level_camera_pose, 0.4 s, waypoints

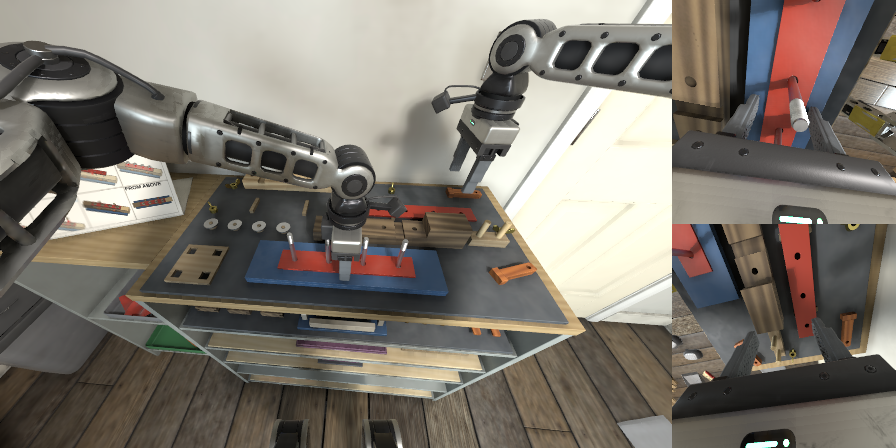R 261 257 398, 0 100 0, 7 0 100, 70. L 20 382 276, 0 100 0, -8 0 -100, 63. Base. Head 0 45. Camera 421, 0 71 71, 100 0 0
R565564350500600500507500600070 L505595319500600500492500400063 B500500500 E500500

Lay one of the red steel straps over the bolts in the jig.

R553569346 L504581320500600499492499400064
